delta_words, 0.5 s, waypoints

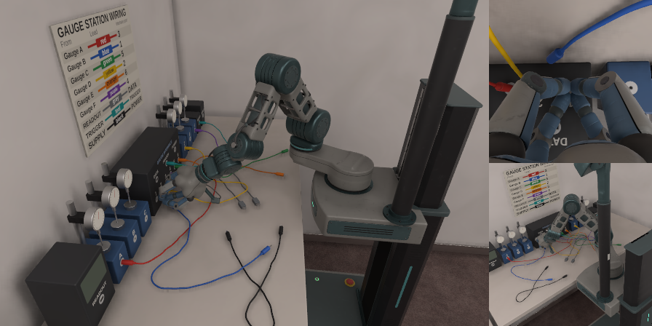R -252 649 858, -78 62 13, -55 -56 -62, 5, tips 0 -12 157, 12 0 156, 0 12 156, -12 0 156. Base. Camera 1566, 0 52 85, 100 0 0

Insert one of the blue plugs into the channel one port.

R right 22 down 6 away 14 tipnear 1 cw 32 tipright 1 open 23t500489501i511500501m500512501r489500501 B500500500
